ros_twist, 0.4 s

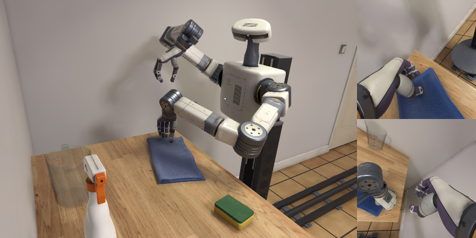R 489 -7 267, 0 0 -100, 97 -22 0, 32, tips 15 23 125, 21 70 125, 4 70 125, -13 71 122, -28 73 109. L 489 52 16, 1 7 -100, 26 96 7, 32, tips 15 -23 124, 21 -70 125, 4 -70 125, -13 -71 121, -27 -73 109. Camera 915 981 521, -41 -83 -38, -90 43 4

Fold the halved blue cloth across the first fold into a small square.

right_twist: {linear: {x: 0.000, y: 0.000, z: 0.000}, angular: {x: 0.00, y: 0.00, z: 0.00}}
right_gripper: {position: 0.032}
right_thumb: {thumb_x: 0.000, thumb_y: 0.000, thumb_z: 0.000}
right_index: {index_x: 0.000, index_y: 0.000, index_z: 0.000}
right_middle: {middle_x: 0.000, middle_y: 0.000, middle_z: 0.000}
right_ring: {ring_x: 0.000, ring_y: 0.000, ring_z: 0.000}
right_little: {little_x: 0.000, little_y: 0.000, little_z: 0.000}
left_twist: {linear: {x: 0.001, y: 0.009, z: 0.000}, angular: {x: 0.00, y: 0.00, z: 0.00}}
left_gripper: {position: 0.024}
left_thumb: {thumb_x: 0.000, thumb_y: -0.008, thumb_z: 0.000}
left_index: {index_x: 0.000, index_y: 0.010, index_z: 0.000}
left_middle: {middle_x: 0.000, middle_y: 0.013, middle_z: 0.000}
left_ring: {ring_x: 0.000, ring_y: 0.013, ring_z: 0.000}
left_little: {little_x: 0.000, little_y: 0.013, little_z: 0.000}
